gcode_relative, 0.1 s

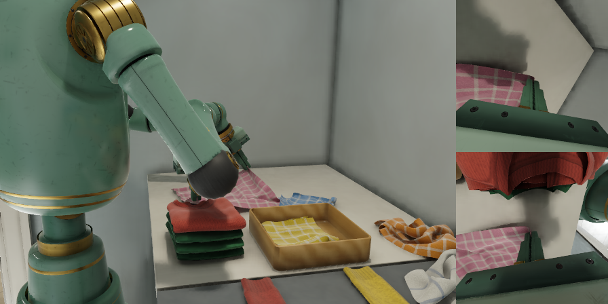R 305 -109 857, 3 10 -99, -96 27 0, 2. L 587 37 860, 54 -16 -83, 80 -22 56, 2. Base. Camera -233 -977 1222, 58 78 -24, 81 -59 1

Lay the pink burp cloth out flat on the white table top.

T1 G91 G1 X-1.7 Y2.0 Z-8.3 A-0.5 B0.5 C0.4 S0.2
T2 G91 G1 X1.4 Y1.9 Z-9.3 A0.4 B0.6 C0.0 S0.0
